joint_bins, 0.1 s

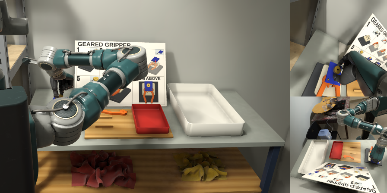R joints 116 58 -115 110 63 -81 91, 563 -277 85, 1 -1 -100, 80 -60 1, 15, tips 15 25 125, 15 67 126, 7 43 74, -10 40 66, -21 39 60. Torso joints 580. Base. Camera -683 12 656, 80 -44 -41, -46 -89 7

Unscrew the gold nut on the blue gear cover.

128 128 128 128 128 128 128 25 128 129 127 128 128 128 128 128 128 128 128 128 128 128 128 128 128 128 128
